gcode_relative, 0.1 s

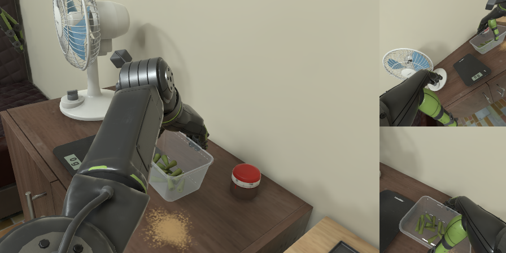R 668 -24 921, 0 28 -96, 100 0 0, 96, tips 16 -18 119, 21 106 124, 4 100 126, -13 101 122, -28 101 104. L 442 291 1059, 0 0 -100, -100 0 0, 96, tips 15 12 123, 21 -106 124, 4 -106 125, -13 -107 122, -28 -104 102. Camera 318 -452 1283, 59 63 -49, 76 -65 8

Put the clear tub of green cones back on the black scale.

T1 G91 G1 X0.0 Y1.9 Z0.9 A0.0 B0.0 C0.0 S91.2
